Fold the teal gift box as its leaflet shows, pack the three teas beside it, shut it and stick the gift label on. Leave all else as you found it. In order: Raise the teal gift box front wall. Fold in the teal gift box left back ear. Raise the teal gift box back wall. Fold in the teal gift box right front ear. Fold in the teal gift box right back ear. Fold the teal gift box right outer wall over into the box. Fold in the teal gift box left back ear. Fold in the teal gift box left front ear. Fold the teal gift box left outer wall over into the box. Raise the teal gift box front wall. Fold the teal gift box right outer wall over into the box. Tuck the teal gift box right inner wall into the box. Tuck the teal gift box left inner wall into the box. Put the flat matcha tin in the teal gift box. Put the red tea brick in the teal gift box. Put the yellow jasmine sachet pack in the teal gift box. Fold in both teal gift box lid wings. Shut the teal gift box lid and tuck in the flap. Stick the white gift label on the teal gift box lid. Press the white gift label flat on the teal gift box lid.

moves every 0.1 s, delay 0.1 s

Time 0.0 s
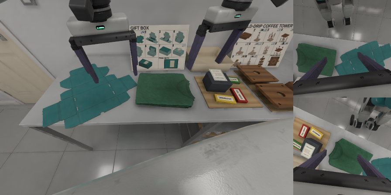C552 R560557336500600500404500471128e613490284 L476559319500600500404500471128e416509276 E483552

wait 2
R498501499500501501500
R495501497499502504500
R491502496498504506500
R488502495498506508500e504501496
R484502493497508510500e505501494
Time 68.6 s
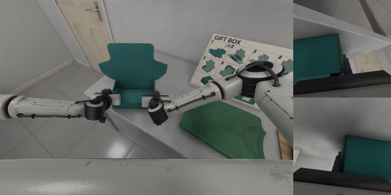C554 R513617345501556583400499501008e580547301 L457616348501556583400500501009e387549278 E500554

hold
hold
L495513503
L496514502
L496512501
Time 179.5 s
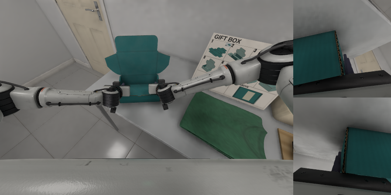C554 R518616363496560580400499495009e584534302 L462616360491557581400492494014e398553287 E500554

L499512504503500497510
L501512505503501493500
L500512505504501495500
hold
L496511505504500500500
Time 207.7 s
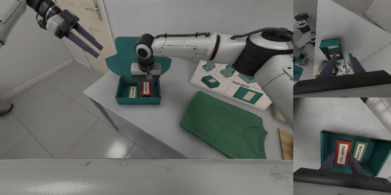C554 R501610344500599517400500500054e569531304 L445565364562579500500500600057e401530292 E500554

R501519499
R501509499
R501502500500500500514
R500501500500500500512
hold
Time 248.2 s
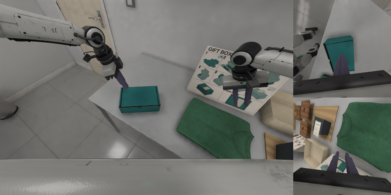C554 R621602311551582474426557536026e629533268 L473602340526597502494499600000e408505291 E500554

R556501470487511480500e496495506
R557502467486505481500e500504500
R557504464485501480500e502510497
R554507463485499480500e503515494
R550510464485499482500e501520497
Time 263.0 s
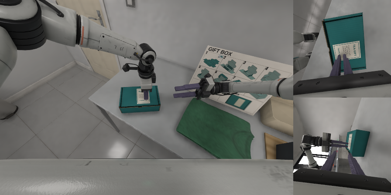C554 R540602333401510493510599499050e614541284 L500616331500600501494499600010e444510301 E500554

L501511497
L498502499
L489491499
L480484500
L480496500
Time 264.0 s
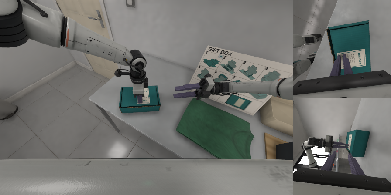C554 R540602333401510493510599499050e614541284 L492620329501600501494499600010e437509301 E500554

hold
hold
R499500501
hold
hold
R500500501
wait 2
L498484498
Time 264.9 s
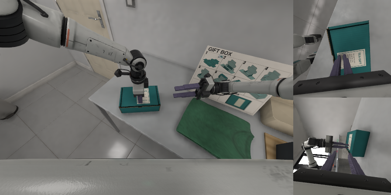C554 R539602333401510493510599499050e614541284 L492620329501600501494499600010e437509301 E500554

L494466496499500500506
L482463498500500495500
L468473499500500491517
L460480501500500489500
L457484501500500488527
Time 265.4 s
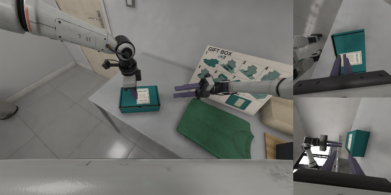C554 R539602333401510493510599499050e614541284 L484606328507600501494499600011e423501295 E500554

L457486501500500489500
L457487501500500489512
L456488501500500489500e445526466
L458489501501500490500e453528466
L473494500500500494500
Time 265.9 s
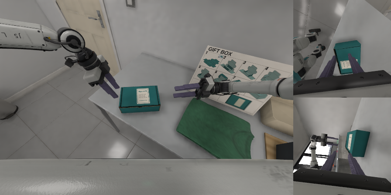C554 R539602333401510493510599499050e614541284 L460598328530595502494499600050e390508279 E500554

hold
L501500501
hold
hold
hold
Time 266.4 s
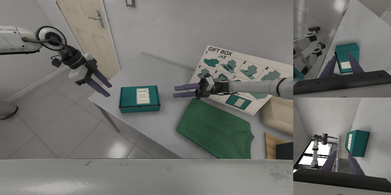C554 R539602333401510493510599499050e614541284 L454596328535594502494500600050e383512273 E500554

hold
hold
hold
hold
hold
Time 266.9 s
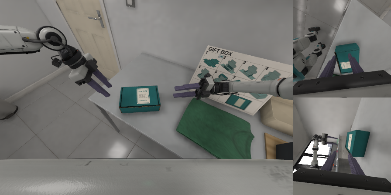C554 R539602333401510493510599499050e614541284 L454596328535594502494500600050e384512273 E500554

hold
hold
hold
hold
hold
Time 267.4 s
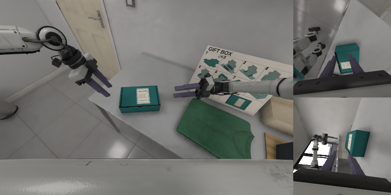C554 R539602333401510493510599499050e614541284 L454596328535594502494500600050e384512273 E500554

done
